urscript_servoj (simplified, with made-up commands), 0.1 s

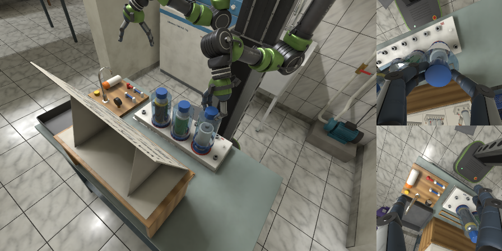R joints 36 -19 134 -11 -76 -165, 319 -420 304, 0 0 -100, -61 79 0, 126, tips 0 -75 145, 12 74 146, -12 74 146. L joints -30 0 111 -42 -108 -99, 432 98 270, 1 -1 -100, 42 91 0, 39, tips 0 28 145, 12 -27 146, -12 -29 146. Torso joints 844. Base. Camera 907 275 750, -57 -32 -76, -60 79 12
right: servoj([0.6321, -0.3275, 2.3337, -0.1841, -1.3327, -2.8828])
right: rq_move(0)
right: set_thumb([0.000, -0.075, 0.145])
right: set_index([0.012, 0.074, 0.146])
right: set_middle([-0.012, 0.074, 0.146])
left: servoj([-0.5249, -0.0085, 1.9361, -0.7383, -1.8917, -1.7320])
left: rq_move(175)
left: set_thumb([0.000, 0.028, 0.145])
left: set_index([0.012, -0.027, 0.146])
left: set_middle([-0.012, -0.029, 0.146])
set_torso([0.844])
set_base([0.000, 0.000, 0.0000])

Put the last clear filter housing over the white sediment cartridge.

left: servoj([-0.5234, 0.0060, 1.8613, -0.7356, -1.9515, -1.5552])
left: rq_move(205)
left: set_thumb([0.000, 0.007, 0.138])
left: set_index([0.012, -0.010, 0.141])
left: set_middle([-0.012, -0.010, 0.141])
set_base([0.000, 0.000, -0.0002])
